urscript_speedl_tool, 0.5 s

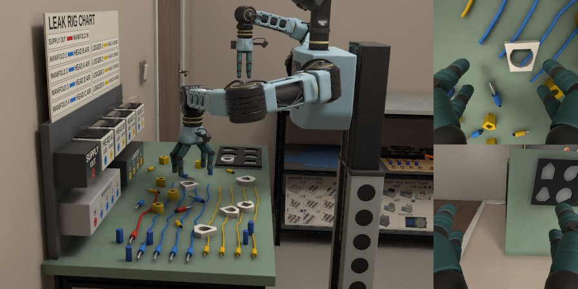R 110 255 2083, 0 100 0, -3 0 -100, 112, tips 19 -66 131, 19 66 131, -19 66 131, -19 -66 131. L -67 484 1561, 0 100 1, -83 1 -56, 85, tips 19 51 131, 19 -50 131, -19 -50 131, -19 50 131. Base. Camera 542, 0 25 97, 100 -2 0

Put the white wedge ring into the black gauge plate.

speedl(in_tool([0.000, 0.000, 0.000, 0.00, 0.00, 0.00]), a=5) # right
rq_move(0) # right
set_thumb([0.000, 0.000, 0.000]) # right
set_index([0.000, 0.000, 0.000]) # right
set_middle([0.000, 0.000, 0.000]) # right
set_ring([0.000, 0.000, 0.000]) # right
speedl(in_tool([0.010, 0.021, 0.024, 0.00, 0.00, -0.03]), a=5) # left
rq_move(60) # left
set_thumb([0.000, 0.000, 0.000]) # left
set_index([0.000, 0.000, 0.000]) # left
set_middle([0.000, 0.000, 0.000]) # left
set_ring([0.000, 0.000, 0.000]) # left
set_base([0.000, 0.000, 0.000])
